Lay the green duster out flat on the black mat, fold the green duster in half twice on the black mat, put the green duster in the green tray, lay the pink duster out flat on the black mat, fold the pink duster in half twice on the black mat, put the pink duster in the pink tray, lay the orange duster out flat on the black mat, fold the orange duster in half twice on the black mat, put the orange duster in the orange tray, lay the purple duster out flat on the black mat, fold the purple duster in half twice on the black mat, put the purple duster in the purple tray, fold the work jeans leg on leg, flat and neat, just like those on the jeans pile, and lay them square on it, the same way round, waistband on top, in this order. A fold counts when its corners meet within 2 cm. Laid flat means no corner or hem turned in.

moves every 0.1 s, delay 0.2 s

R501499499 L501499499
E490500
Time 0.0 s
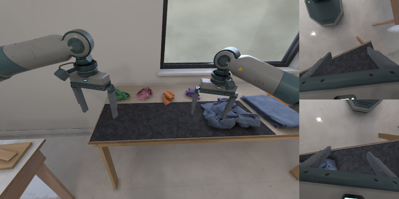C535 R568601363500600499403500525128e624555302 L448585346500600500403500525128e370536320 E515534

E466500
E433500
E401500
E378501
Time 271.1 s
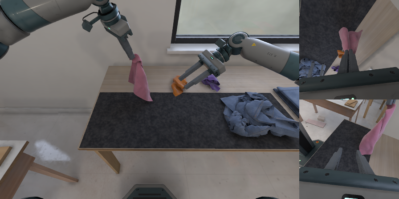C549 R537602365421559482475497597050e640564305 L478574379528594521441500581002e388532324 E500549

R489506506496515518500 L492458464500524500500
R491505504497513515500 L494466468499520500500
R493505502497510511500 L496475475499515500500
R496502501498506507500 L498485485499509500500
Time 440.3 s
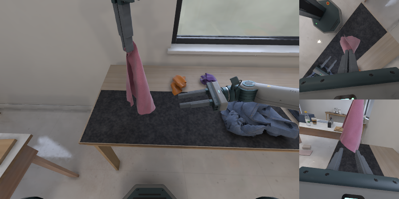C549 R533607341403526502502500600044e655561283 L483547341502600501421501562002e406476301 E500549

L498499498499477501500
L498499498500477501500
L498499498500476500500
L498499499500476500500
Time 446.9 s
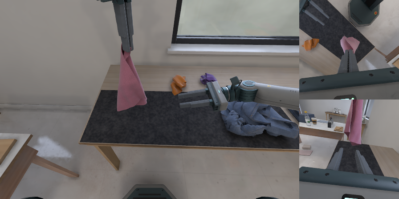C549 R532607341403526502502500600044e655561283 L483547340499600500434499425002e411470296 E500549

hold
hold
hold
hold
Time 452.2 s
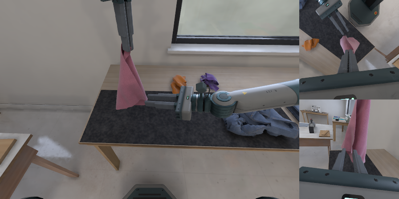C549 R497597334408526528529500596026e640554306 L483547340499600500434499425002e411470296 E500549

hold
hold
hold
hold
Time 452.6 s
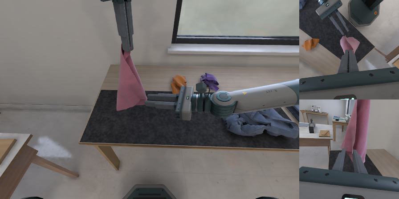C549 R497597334408526528529500596026e640554306 L483547340499600500434499425002e411470296 E500549

R496501500
R493502501
R488503503
R484504504
R482504505
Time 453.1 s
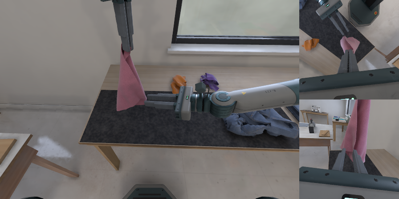C549 R496597334408526528529500596026e638555308 L483547340499600500434499425002e411470296 E500549

R481503505
R484502504
R487501502
hold
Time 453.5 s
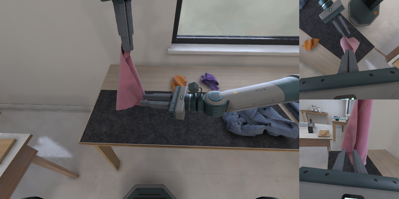C549 R491599336408526528529501596026e633556313 L483547340499600500434499425002e411470296 E500549

hold
hold
hold
hold
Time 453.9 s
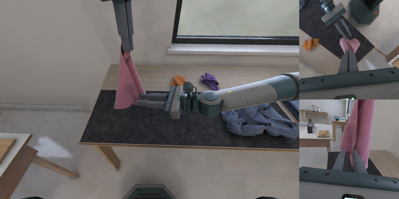C549 R488599336408526528529500596026e631557314 L483547340499600500434499425002e411470296 E500549

R499499499500500500474
hold
hold
hold
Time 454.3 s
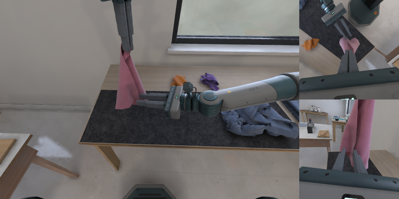C549 R488599336408526528529500596005e631557314 L483547340499600500434499425002e411470296 E500549

hold
hold
hold
hold
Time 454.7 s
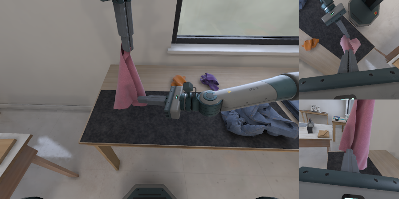C549 R488599336408526528529501596000e631557314 L483547340499600500434499425002e411470296 E500549

hold
hold
hold
hold
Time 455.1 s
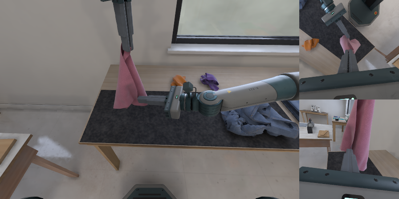C549 R488599336408526528529501596000e631557314 L483547340499600500434499425002e411470296 E500549

hold
hold
hold
hold
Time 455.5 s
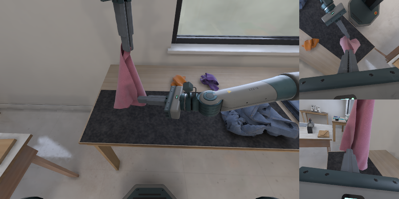C549 R488599336408526528529501596000e631557314 L483547340499600500434499425002e411470296 E500549

hold
hold
hold
hold
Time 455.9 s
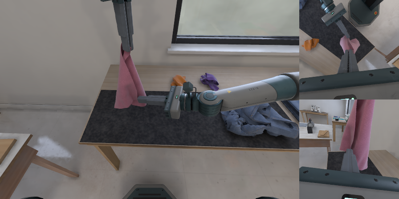C549 R488599336408526528529501596000e631557314 L483547340499600500434499425002e411470296 E500549

hold
hold
hold
hold
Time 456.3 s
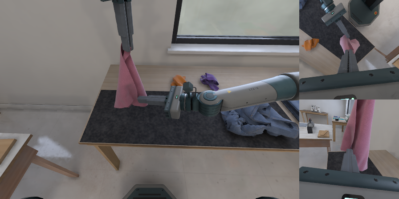C549 R488599336408526528529501596000e631557314 L483547340499600500434499425002e411470296 E500549

hold
hold
hold
hold
hold
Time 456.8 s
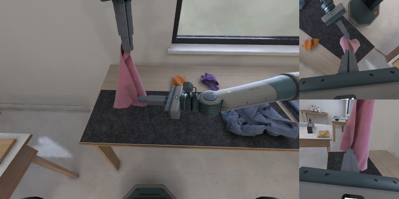C549 R488599336408526528529501596000e631557314 L483547340499600500434499425002e411470296 E500549

hold
hold
R502499497500500500524
R505498494
R509497491
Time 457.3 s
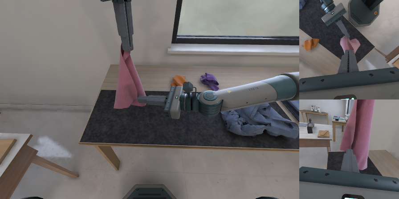C549 R488599336408526528529501596000e631557314 L483547340499600500434499425002e411470296 E500549

R512496489
R511496490
R509497491
hold
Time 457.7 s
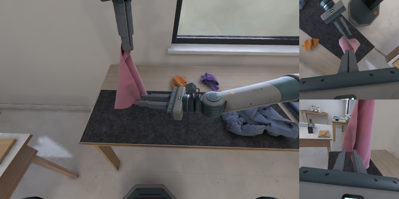C549 R491598334408526528529501596024e635556311 L483547340499600500434499425002e411470296 E500549

hold
R500499498
hold
hold
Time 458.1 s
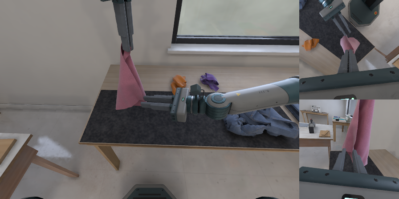C549 R493598333408526528529501596024e636556310 L483547340499600500434499425002e411470296 E500549

hold
hold
hold
hold
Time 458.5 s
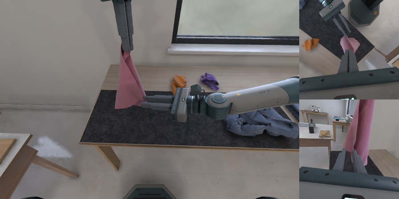C549 R493598333408526528529501596024e636556310 L483547340499600500434499425002e411470296 E500549

hold
hold
hold
hold
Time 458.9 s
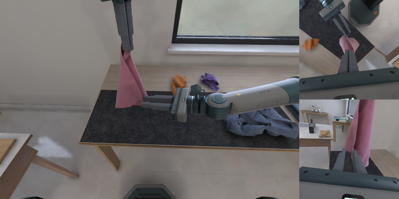C549 R493598333408526528529501596024e636556310 L483547340499600500434499425002e411470296 E500549

hold
hold
hold
hold
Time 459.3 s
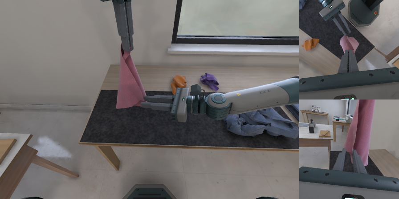C549 R493598333408526528529501596024e636556310 L483547340499600500434499425002e411470296 E500549

hold
hold
hold
hold
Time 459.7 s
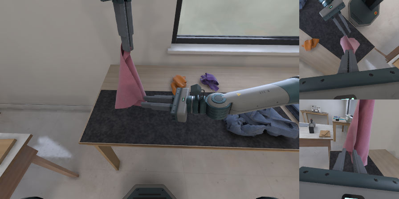C549 R493598333408526528529501596024e636556310 L483547340499600500434499425002e411470296 E500549

hold
hold
hold
hold
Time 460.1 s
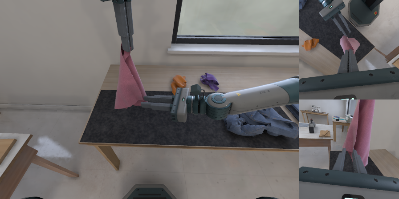C549 R493598333408526528529501596024e636556310 L483547340499600500434499425002e411470296 E500549

hold
hold
hold
hold
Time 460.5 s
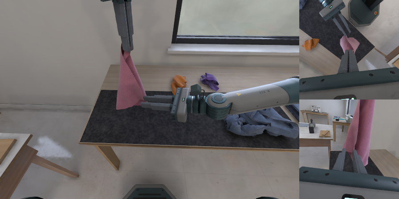C549 R493598333408526528529501596024e636556310 L483547340499600500434499425002e411470296 E500549

hold
hold
hold
hold
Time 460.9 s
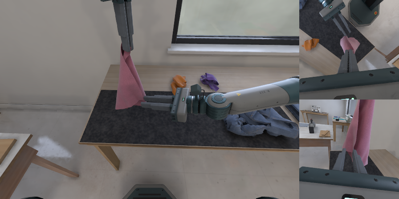C549 R493598333408526528529501596024e636556310 L483547340499600500434499425002e411470296 E500549

hold
hold
hold
hold
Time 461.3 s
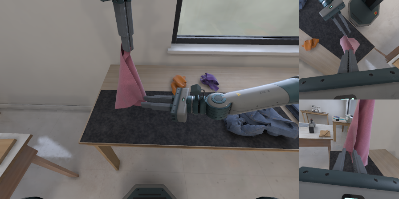C549 R493598333408526528529501596024e636556310 L483547340499600500434499425002e411470296 E500549

hold
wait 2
R498500500
R497501501
R494501502
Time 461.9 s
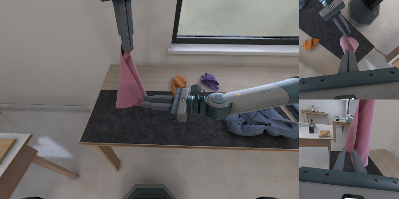C549 R493598333408526528529501596024e636556310 L483547340499600500434499425002e411470296 E500549

R493501503
R492501503
R492501503
R492501502
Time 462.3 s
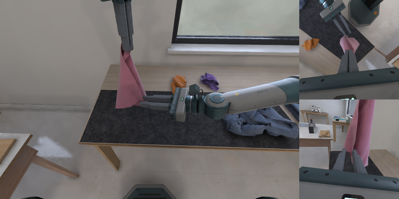C549 R492599334408526528529501596024e634556311 L483547340499600500434499425002e411470296 E500549

R492501502
R493501501
R494501500
hold
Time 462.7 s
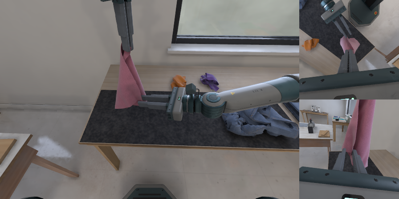C549 R489599335408526528529501596024e632557313 L483547340499600500434499425002e411470296 E500549

hold
hold
hold
hold
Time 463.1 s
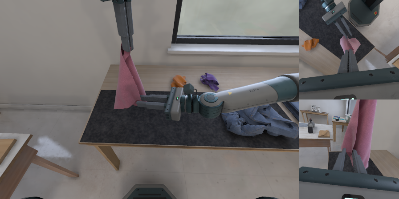C549 R488600335408526528529501596024e631557314 L483547340499600500434499425002e411470296 E500549

hold
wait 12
R498500501
R498500503
R498501503
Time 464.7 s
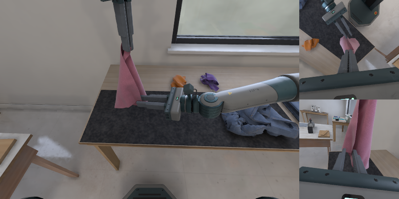C549 R488600335408526528529501596024e631557314 L483547340499600500434499425002e411470296 E500549

R498500502
hold
hold
hold
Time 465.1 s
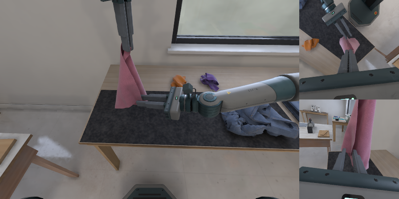C549 R488600336408526528529501596024e631558314 L483547340499600500434499425002e411470296 E500549

R499499499500500500476
hold
hold
hold
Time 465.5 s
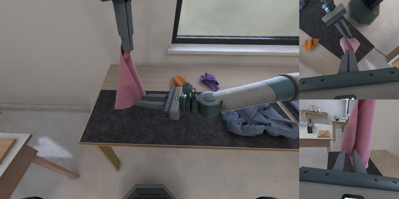C549 R488600336408526528529501596006e631558315 L483547340499600500434499425002e411470296 E500549

hold
hold
hold
hold
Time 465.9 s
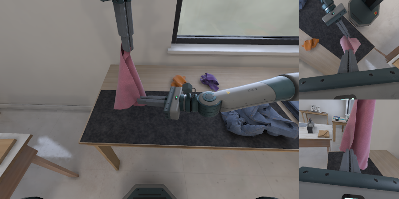C549 R488600336408526528529501596002e631558315 L483547340499600500434499425002e411470296 E500549

hold
hold
hold
hold
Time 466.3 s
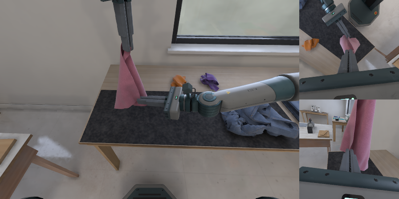C549 R488600336408526528529501596002e631558315 L483547340499600500434499425002e411470296 E500549

hold
hold
hold
hold
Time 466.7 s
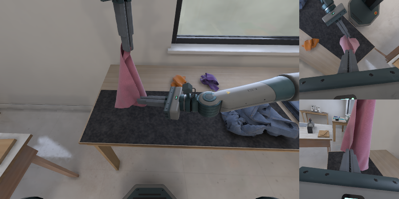C549 R488600336408526528529501596002e631558315 L483547340499600500434499425002e411470296 E500549

hold
hold
hold
hold
hold
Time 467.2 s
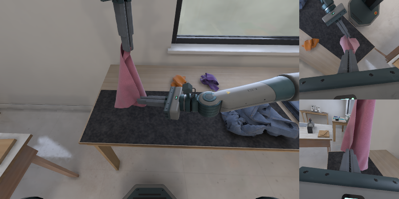C549 R488600336408526528529501596002e631558315 L483547340499600500434499425002e411470296 E500549

hold
hold
hold
hold
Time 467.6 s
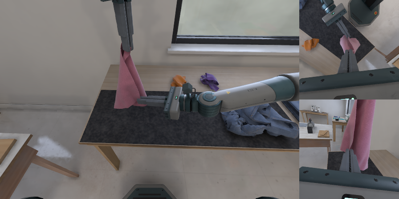C549 R488600336408526528529501596002e631558315 L483547340499600500434499425002e411470296 E500549

hold
hold
hold
hold
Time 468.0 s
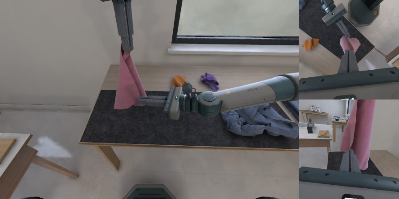C549 R488600336408526528529501596002e631558315 L483547340499600500434499425002e411470296 E500549

hold
hold
hold
hold
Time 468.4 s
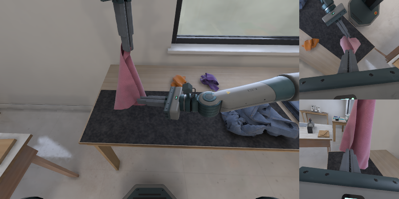C549 R488600336408526528529501596002e631558315 L483547340499600500434499425002e411470296 E500549

R500499499
R503499499500498498500 L499499499500504500500
R507499499500496497500 L499499498500509500500
R512498499499494494500 L498500498500515500500
R515497498499492493500 L498500498500520499500
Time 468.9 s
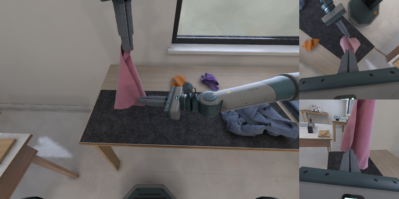C549 R489600336407527527528500596002e631556314 L483547340499600500431499428002e411471297 E500549

R517495497498491491500 L497500498500523499500
R516495497498490491500 L497501498500524500500e494509509
R515495497498490491500 L497501498500524500500
R514495497498491490500 L497501497500525500500
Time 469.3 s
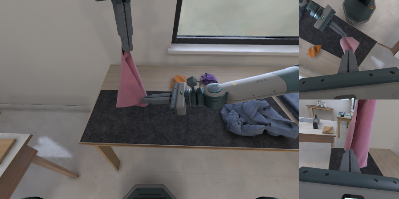C549 R494599336408534518519500598002e633544312 L483547340500600500416500445002e408474299 E500549

R513496497498493489500 L497502498500525500500
R512495498499495488500 L497503498500525500500
R511495498499496487500 L496503498500525500500
R512494499499497486500 L495503498500525500500e493511509
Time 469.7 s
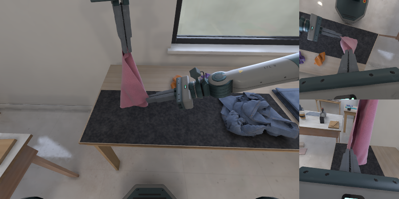C549 R498598335411544509511500599002e631529311 L482548340500600500405500469002e406477302 E500549

R511493498499497486500 L495503498500525500500
R511492497499498486500 L496503498500525500500
R510491497499498486500 L496504498500525500500
R510491497499498486500 L496504498500525500500
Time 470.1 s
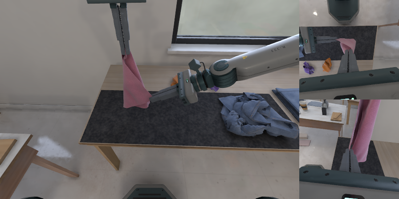C549 R502596335418557506508500600002e625511309 L481549340500600500400500496002e404480304 E500549

R510490498499498486500 L495505498501525500500
R510489497499498486500 L495505497501525499500e492512506
R510488497499498486500e468455485 L495504497501524499500
R510488497499498487500e473463486 L495504497501524499500
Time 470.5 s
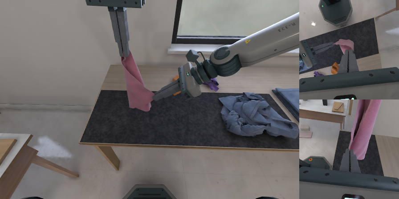C549 R505594334427568504506500600002e615493305 L480551339500600500403500524002e401484306 E500549

R510489498500498487500e477469487 L495504497501525499500
R511490499500498486500e478473488 L495504498501525499500
R512489499499498486500 L495505498501525499500
R512489498499499486500e479476488 L495506498501525499500
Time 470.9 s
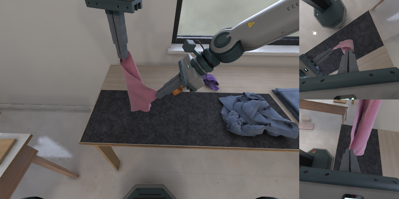C549 R508590334437578502503500600002e607482300 L478552339501600501413500549002e398487308 E500549

R512488497499499486500 L494506497501525499500
R511488496500500486500e478478487 L493508497501525499500
R511487496500500487500 L493508497501524499500
R511485497500500487500 L492509496501524499500
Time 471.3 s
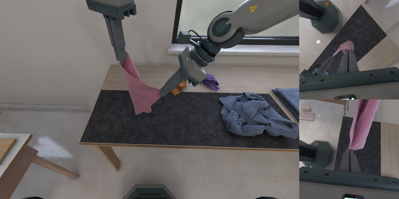C549 R512587334449586501502501600002e601474296 L476555339503600502429501570002e395492309 E500549

R511485498500500487500e480482488 L492510496501525499500
R511485498500500486500e482486491 L491511496501525499500
R511485497500500486500 L490512496501525499500
R511485496499500486500e487491494 L488512496501525499500
